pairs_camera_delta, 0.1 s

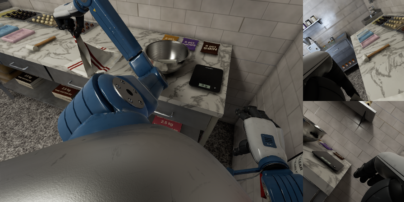R 343 122 611, 13 15 98, 18 -98 12, 136, tips 21 -15 175, 30 149 177, 6 149 178, -18 150 173, -40 147 146. L -406 -356 820, -23 55 80, 91 42 -2, 0, tips 21 -57 176, 23 -77 177, 10 -64 89, -14 -61 79, -31 -59 72. Camera 593, 0 -67 -74

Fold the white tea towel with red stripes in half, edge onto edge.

R: position x=+0 y=+0 z=+0 thumb thumb_x=+0 thumb_y=+0 thumb_z=+0 index index_x=+0 index_y=+0 index_z=+0 middle middle_x=+0 middle_y=+0 middle_z=+0 ring ring_x=+0 ring_y=+0 ring_z=+0 little little_x=+0 little_y=+0 little_z=+0 | L: position x=-28 y=+3 z=+18 rotation rx=-2.1 ry=-1.8 rz=-8.6 thumb thumb_x=+2 thumb_y=-12 thumb_z=-4 index index_x=+2 index_y=+12 index_z=-5 middle middle_x=+0 middle_y=+0 middle_z=+0 ring ring_x=+0 ring_y=+0 ring_z=+0 little little_x=+0 little_y=+0 little_z=+1
